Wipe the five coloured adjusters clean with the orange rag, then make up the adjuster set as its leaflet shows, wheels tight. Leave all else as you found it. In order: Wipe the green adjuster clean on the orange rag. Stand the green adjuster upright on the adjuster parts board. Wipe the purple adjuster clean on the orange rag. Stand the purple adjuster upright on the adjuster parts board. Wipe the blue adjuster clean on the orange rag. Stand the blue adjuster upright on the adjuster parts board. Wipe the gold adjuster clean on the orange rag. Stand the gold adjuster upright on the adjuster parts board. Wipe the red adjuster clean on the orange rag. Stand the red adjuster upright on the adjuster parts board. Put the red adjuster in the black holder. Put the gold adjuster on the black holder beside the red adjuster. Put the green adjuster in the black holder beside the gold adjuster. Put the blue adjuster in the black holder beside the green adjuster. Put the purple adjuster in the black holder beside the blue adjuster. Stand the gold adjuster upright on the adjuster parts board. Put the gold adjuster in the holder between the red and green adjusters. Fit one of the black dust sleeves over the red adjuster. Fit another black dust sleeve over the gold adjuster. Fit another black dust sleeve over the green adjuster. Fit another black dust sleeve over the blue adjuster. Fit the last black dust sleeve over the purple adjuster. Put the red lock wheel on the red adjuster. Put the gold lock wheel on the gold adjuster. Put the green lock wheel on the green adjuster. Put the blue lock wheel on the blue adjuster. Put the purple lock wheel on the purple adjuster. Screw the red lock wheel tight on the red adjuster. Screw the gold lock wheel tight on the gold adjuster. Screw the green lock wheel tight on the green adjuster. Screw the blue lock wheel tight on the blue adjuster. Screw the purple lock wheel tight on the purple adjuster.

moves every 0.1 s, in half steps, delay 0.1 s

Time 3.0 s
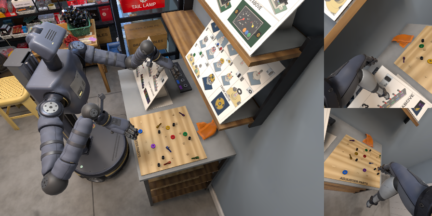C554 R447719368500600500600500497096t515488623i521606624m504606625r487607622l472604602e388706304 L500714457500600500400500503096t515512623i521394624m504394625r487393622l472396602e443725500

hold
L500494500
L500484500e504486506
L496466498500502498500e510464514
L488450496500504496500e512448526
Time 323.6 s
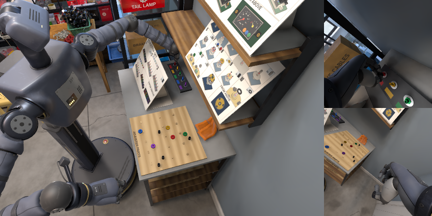C554 R451687290500600500593500538011t517528607i517566608m506543574r490540566l479539560e358665256 L518753541500600500499500400006t514463624i523442625m506442625r490457556l478459552e447663512

L494508515
L499504504500498500500
Lt501492497i500504498
L500500500t500493497m500504498
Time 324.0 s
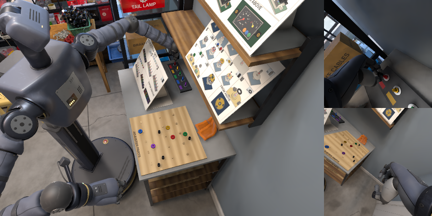C554 R451687290500600500593500538011t517528607i517566608m506543574r490540566l479539560e358665256 L517754543500600500501500400006t515463625i523442625m506442625r490457556l478458551e447664512

hold
Lt500493498i499503499
hold
hold
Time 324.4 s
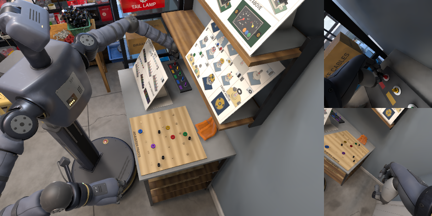C554 R451687290500600500593500538011t517528607i517566608m506543574r490540566l479539560e358665256 L517754543500600500501500400006t515463624i524442625m506442625r490457556l478458551e447664512

hold
hold
L501502498503500503500
L500502496505500508500
L500502494
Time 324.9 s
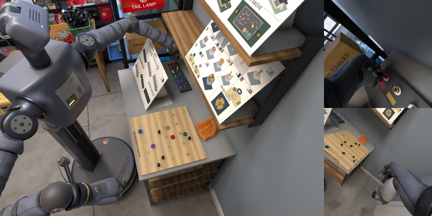C554 R451687290500600500593500538011t517528607i517566608m506543574r490540566l479539560e358665256 L517754542497600502501502400006t515463624i524442625m506442625r490457556l478458551e449665511

L501500498
hold
hold
hold
hold
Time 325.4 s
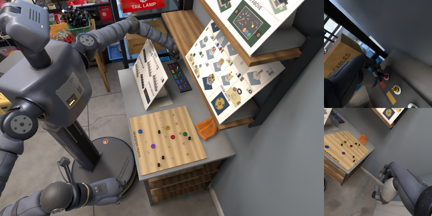C554 R451687290500600500593500538011t517528607i517566608m506543574r490540566l479539560e358665256 L517754542496600502501502400006t515463624i524442625m506442625r490457556l478458551e449665511

hold
L500502500
L499504502
L499506502
L500506500
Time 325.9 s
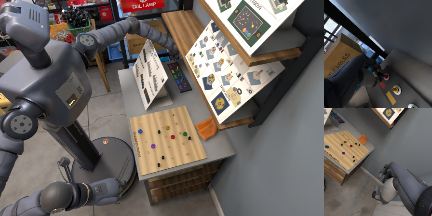C554 R451687290500600500593500538011t517528607i517566608m506543574r490540566l479539560e358665256 L517755542496600502501502400006t515463624i524442625m506442625r490457556l478458551e449665511

L500506500
L500506500
L500504500
hold
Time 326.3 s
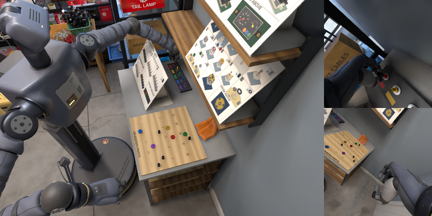C554 R451687290500600500593500538011t517528607i517566608m506543574r490540566l479539560e358665256 L517756542496600502501502400006t515463624i524442625m506442625r490457556l478458551e450666510

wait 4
L500506500
L500514500
L501520498
L498520499
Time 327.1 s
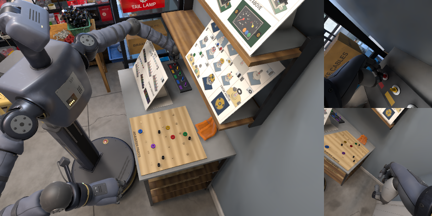C554 R451687290500600500593500538011t517528607i517566608m506543574r490540566l479539560e358665256 L517758542496600502501502400006t515463624i524442625m506442625r490457556l478458551e451668509

L500514500
L500508500
L500504500
hold
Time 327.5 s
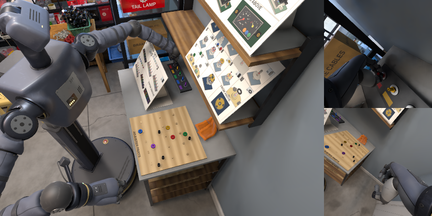C554 R451687290500600500593500538011t517528607i517566608m506543574r490540566l479539560e358665256 L517761542496600502501502400006t515463624i524442625m506442625r490457556l478458551e451669508

hold
Lt501495499i500502500m500503499
Lt500498500i500501500m500501500
Lt500501500i500499500m500499500
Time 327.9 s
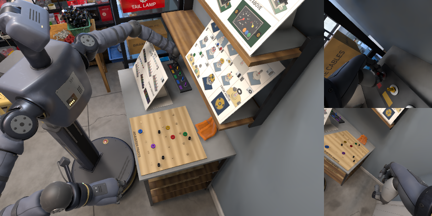C554 R451687290500600500593500538011t517528607i517566608m506543574r490540566l479539560e358665256 L517761542496600502501502400007t515464625i524441625m506442625r490457556l478458551e451669508

Lt500502500i500498500m500498500
Lt500503500i500496500m500497500
Lt500504500i500495500m500496500
Lt500508500i500493500m500493500r500502504l501502502
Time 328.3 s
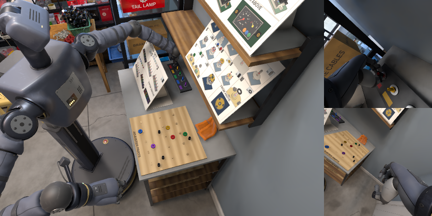C554 R451687290500600500593500538011t517528607i517566608m506543574r490540566l479539560e358665256 L517761542496600502501502400014t515467625i524438625m506439625r490457556l478458551e451669508

Li500496500r500501504l501503504
Lr500502507l500502504
hold
Lr500500504l500500502
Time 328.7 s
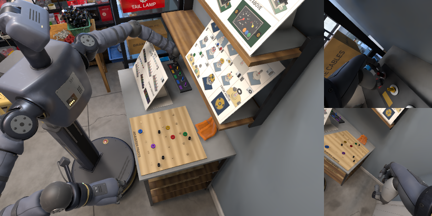C554 R451687290500600500593500538011t517528607i517566608m506543574r490540566l479539560e358665256 L517761542496600502501502400025t515473625i524434625m506433625r490460562l478460555e451669508

Lr500500502
Lr500500502l500500502
Lr500500502l500500502
Lr500500502
Lt500501500i500498500m500498500l501500502
L500496500
L501490498
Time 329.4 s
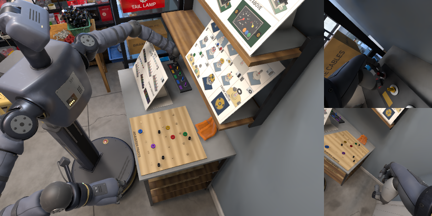C554 R451687290500600500593500538011t517528607i517566608m506543574r490540566l479539560e358665256 L517761542496600502501502400026t515474625i524433625m506432625r490459566l479461559e451669508

L499480497
L499472497500502500500
L505466498503506499500
L510464497505510498500e491480512
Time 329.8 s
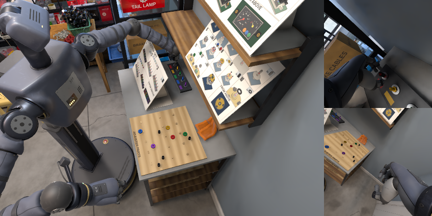C554 R451687290500600500593500538011t517528607i517566608m506543574r490540566l479539560e358665256 L517756542496600503500503400028t514475625i524432625m506431625r490460566l479460559e449666511

L516472485505516498500e497480508
L522482463505520498500
L529494421503522497500
L533500382501520498500
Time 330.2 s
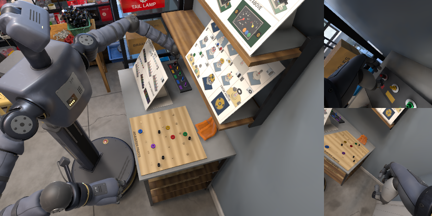C554 R451687290500600500593500538011t517528607i517566608m506543574r490540566l479539560e359665256 L521751537499600507488507401028t514475625i524432625m506431625r490459566l479460559e449663511

L534502361500520500500
L535502357497520501500
L537502360497520501500
L538500363497518501500e550512452
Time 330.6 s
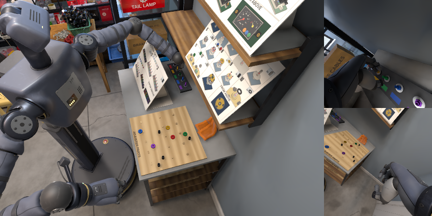C554 R451687290500600500593500538011t517528607i517566608m506543574r490540566l479539560e359665256 L528752507500600506473506404028t514475625i524432625m506431625r490459566l479460559e457666505

L539500365497518503500e552512445
L539500370495518502500e552514440
L538500373495518502500e545514440
L537498375497518503500e546510434
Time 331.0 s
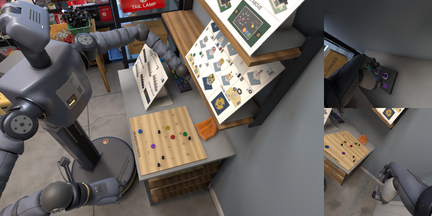C554 R451687290500600500593500538011t517528607i517566608m506543574r490540566l479539560e358665256 L537752479499600504460503408028t514475625i524432625m506431625r490459566l479460559e467669492

L532498378497520501500
L523498379497520501500
L497500386497520501500
L468500390497522501500
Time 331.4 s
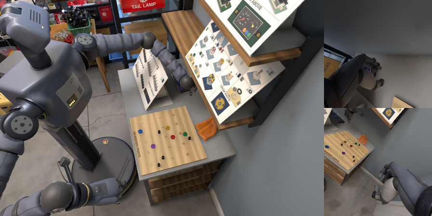C554 R451687290500600500593500538011t517528607i517566608m506543574r490540566l479539560e359665256 L542751453498600502448501415028t514475625i524432625m506431625r490459566l479460559e475671479

L438502401498524499500e505504487
L417502406498524499500e503500492
L407502410498524499500e503504491
L405504412498524499500e503512486
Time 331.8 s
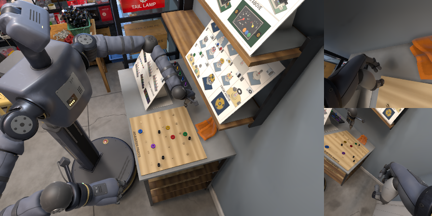C554 R451687290500600500593500538011t517528607i517566608m506543574r490540566l479539560e358665256 L528751431499600501434500425028t514475625i524432625m506431625r490459566l479460559e476672477

L402506413497524501500e506514477
L401506415499524502500e508518467
L404506418500524500500e508522460
L406508419498524499500e508524454
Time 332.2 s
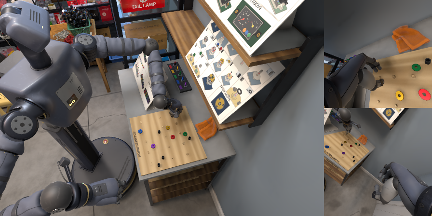C554 R451687290500600500593500538011t517528607i517566608m506543574r490540566l479539560e359665256 L508752413499600501421500438028t514475625i524432625m506431625r490459566l479460559e477676470

L415516428498522499500e507524451
L430524440500518500500
L451528459499512502500
L469526474499508502500
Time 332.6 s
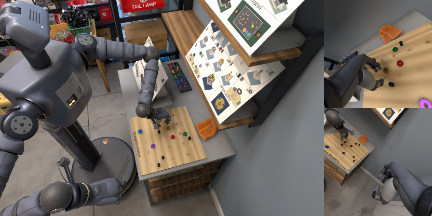C554 R451687290500600500593500538011t517528607i517566608m506543574r490540566l479539560e358665256 L491756399500600500413500451028t514475625i524432625m506431625r490459566l479460559e478682460

L485518488
L495510496
hold
hold
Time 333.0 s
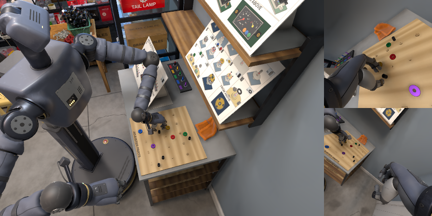C554 R451687290500600500593500538011t517528607i517566608m506543574r490540566l479539560e358665256 L488760396500600500412500452028t514475625i524432625m506431625r490459566l479460559e478684459

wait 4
L500510500
L500520500
L498530499
L500534500
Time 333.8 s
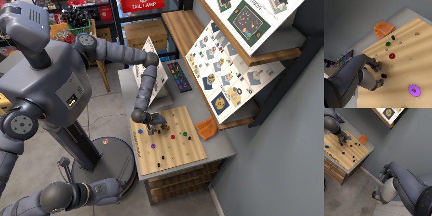C554 R451687290500600500593500538011t517528607i517566608m506543574r490540566l479539560e358665256 L488762396499600500412500452028t514475625i524432625m506431625r490459566l479460559e477686458

L499528502
L499518502
hold
hold
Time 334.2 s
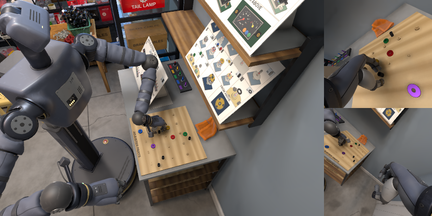C554 R451687290500600500593500538011t517528607i517566608m506543574r490540566l479539560e358665256 L488768396499600500412500453028t514475625i524432625m506431625r490459566l479460559e476688458

hold
Lt501493500i500504500m500505500
hold
Lt500493500i500505500m500505500
Lt500494500i500505500m500505500
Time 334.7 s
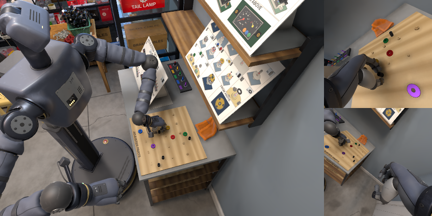C554 R451687290500600500593500538011t517528607i517566608m506543574r490540566l479539560e358665256 L488768396499600500412500453018t515469625i524435625m506436625r490459566l479460559e476688458

Lt500495500i500505500m500505500
Lt500494500i500505500m500505500
Lt500494500i500505500m500505500
Lt500499499i499500500m500505500
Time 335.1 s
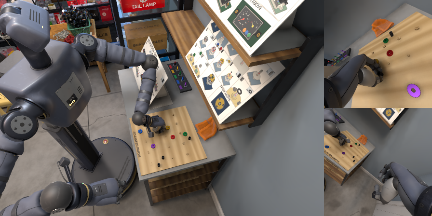C554 R451687290500600500593500538011t517528607i517566608m506543574r490540566l479539560e358665256 L488768396500600500412500453008t515464625i524440626m506441626r490459566l479460559e476688458

Lt500495498i499502499m500502499
Lt501491497i499504499m500503498r500500498l500500499
Lt501488497i499505499r500500497l500500497
hold
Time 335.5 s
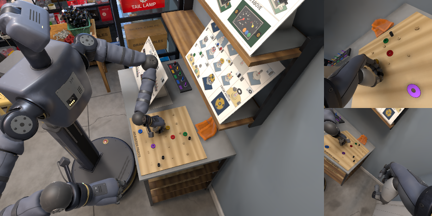C554 R451687290500600500593500538011t517528607i517566608m506543574r490540566l479539560e358665256 L488768396500600500412500452006t515463625i524440626m506442626r490459565l479460559e476688458

Lt501491497i499505498m500504498r500500497
L500498500r500500497l501499498
L500494500l501499498
L504484501r500500497l500499498e506486500
